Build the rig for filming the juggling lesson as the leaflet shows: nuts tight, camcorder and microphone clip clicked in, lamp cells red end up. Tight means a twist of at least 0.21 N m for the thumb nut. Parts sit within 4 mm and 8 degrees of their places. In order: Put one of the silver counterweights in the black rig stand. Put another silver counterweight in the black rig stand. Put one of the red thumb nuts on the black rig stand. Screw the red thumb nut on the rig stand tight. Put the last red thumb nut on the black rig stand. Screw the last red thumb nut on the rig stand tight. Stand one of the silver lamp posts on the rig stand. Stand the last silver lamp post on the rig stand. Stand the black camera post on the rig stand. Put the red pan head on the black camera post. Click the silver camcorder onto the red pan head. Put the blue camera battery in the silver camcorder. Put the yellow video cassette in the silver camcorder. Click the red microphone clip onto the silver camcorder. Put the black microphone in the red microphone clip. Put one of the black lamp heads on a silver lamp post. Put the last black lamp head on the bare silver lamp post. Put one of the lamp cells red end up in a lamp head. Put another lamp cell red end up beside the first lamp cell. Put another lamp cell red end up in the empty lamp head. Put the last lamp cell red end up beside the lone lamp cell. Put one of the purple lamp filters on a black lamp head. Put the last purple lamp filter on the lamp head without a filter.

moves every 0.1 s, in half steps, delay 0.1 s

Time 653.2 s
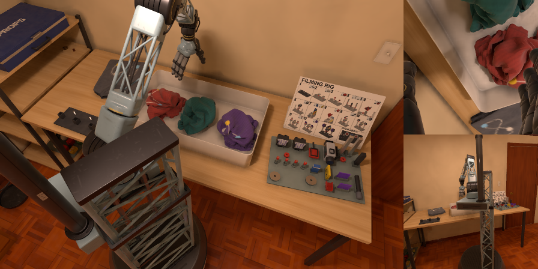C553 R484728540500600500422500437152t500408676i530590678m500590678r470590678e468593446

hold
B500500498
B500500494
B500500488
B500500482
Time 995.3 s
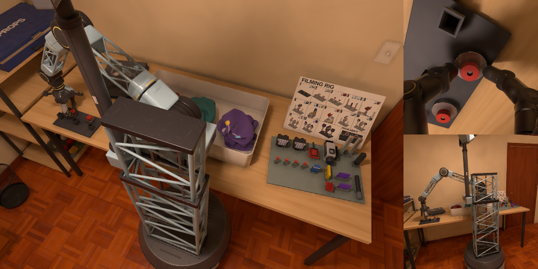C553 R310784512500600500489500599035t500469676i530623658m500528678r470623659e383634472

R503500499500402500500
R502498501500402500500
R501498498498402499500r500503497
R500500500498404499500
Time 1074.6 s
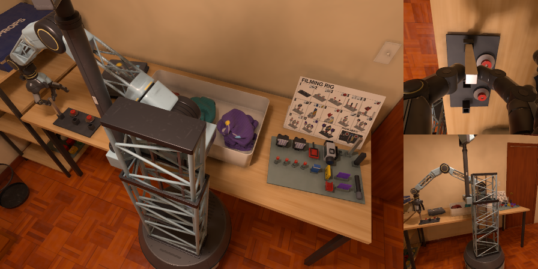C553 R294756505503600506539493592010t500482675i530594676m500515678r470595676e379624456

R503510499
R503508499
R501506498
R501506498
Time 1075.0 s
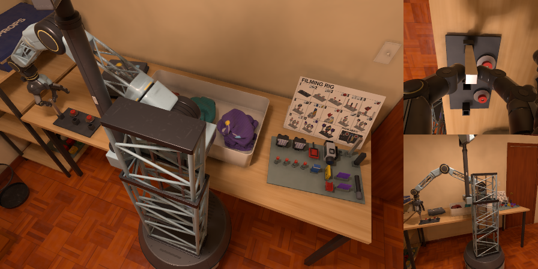C553 R294758505503600506539493592010t500482675i530594676m500515678r470595676e379625456

R499506497
hold
R500498500
hold
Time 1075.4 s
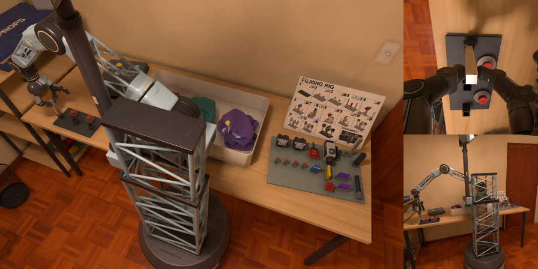C553 R294758505503600506539493592010t500482675i530594676m500515678r470595676e378626456

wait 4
Rt500509496m500484493
Rt500503499m500494498
Rt500499500m500501500
hold
Rt500499500
Rt500499500m500500499
Rt500497500m500502500
Rt500492500i500510495m500508500r500510495
Ri500517491m500509500r500517491
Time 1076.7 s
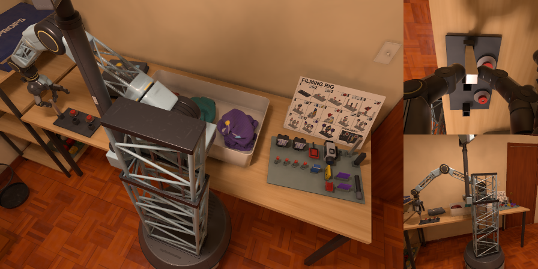C553 R294758505502600506539493592015t500479675i530594676m500518678r470595676e379626456

Ri500517491m500506500r500517490
Ri500516490m500502500r500512491
Ri500514490r500506495
Ri500510492r500507494
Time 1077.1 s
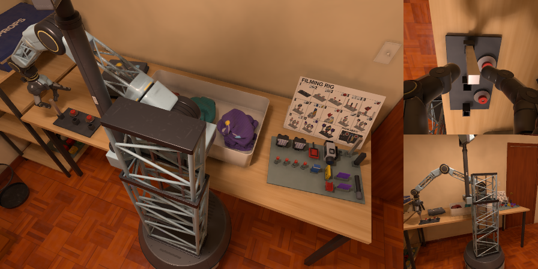C553 R294758505502600506539493592030t500473675i530614666m500526678r470612667e379626456

Ri500506495r500507495
hold
Rr500506495
Rr500505496
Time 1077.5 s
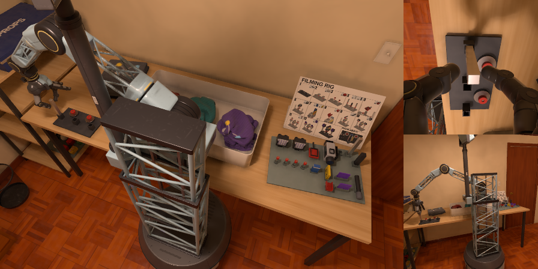C553 R294758505502600506539493592030t500472675i530624658m500526678r470615665e379626456

Rr500505496
Rr500505496
Rr500505495
Rr500504496
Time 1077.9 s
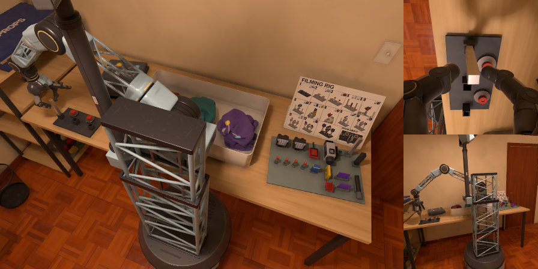C553 R294758505502600506539493592030t500472675i530624657m500526678r470620661e379626456

Rr500504496
R502486501
R502470501
R501448498
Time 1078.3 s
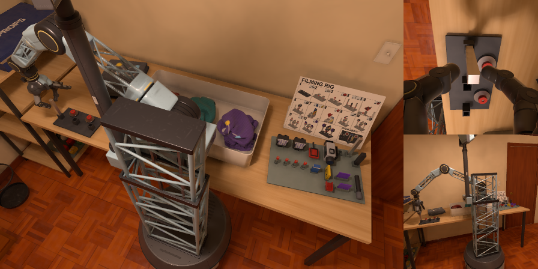C553 R294758505503600506539493592030t500472675i530624657m500526678r470620661e379625456

R504432497
R525418503
R558418512
R608442525
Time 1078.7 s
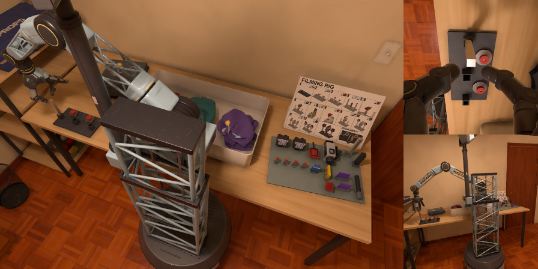C553 R296745505502600506539493592030t500472675i530624657m500526678r470621661e383618454

R646474534500502500500
R678492541498510499500
R698492541498520499500
R706494543498536499500
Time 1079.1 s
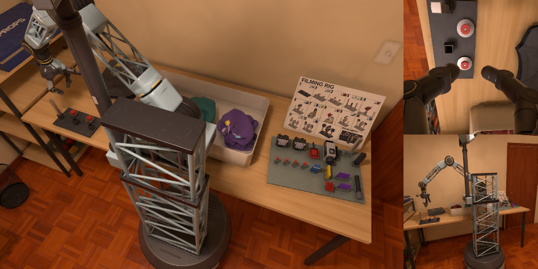C553 R323737511502600507541493591030t500472675i530624657m500526678r470621661e400600455

R709498545498548499500
R712496548498556499500
R717492551498558499500
R718488553498558499500
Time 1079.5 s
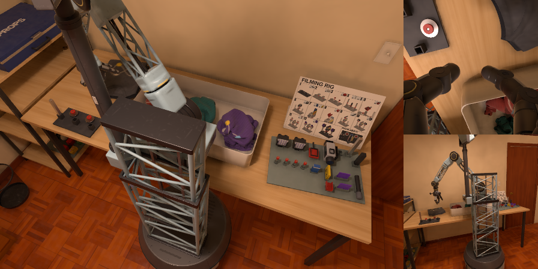C553 R366737520502600505567495574030t500472675i530624657m500526678r470621661e419586456

R717492553497556496500
R718498540499556497500
R722506522498556499500
R722508513498556499500
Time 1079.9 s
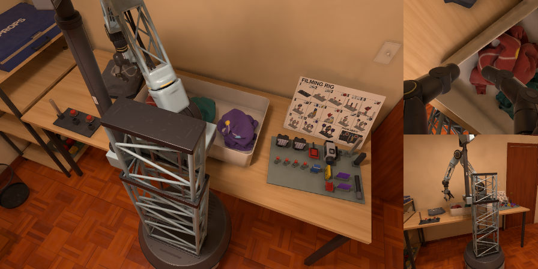C553 R410735529504600503591496542030t500472675i530624657m500526678r470621661e437578458

R717506511498556499500
R711504499501556498500
R710500483501554498500
R703500470501550498500
